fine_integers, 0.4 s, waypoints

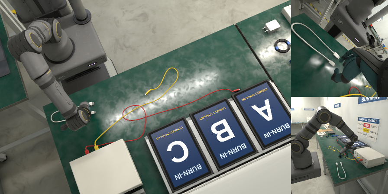R 403 13 843, 14 3 -99, -95 28 -13, 13, tips 14 21 90, 14 57 91, 5 37 62. Base. Camera 869 174 2081, -33 8 -94, 40 91 -7
40350,1274,84278,-18110,24025,-990,1314,1387,2125,9036,1420,5735,9140,544,3663,6198,0,0,0

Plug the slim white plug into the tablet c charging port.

39265,2554,80890,-19196,23091,1616,1326,1409,2135,8996,1406,5672,9129,460,3663,6214,0,-1,0
